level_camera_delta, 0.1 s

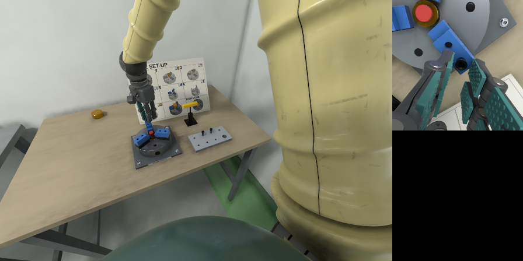R -215 400 515, 0 100 0, -85 0 53, 21. Base. Head -21 44. Camera 523, 0 69 72, 100 0 0

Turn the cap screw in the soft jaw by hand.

R492500502500440500500 B500500500 E501500
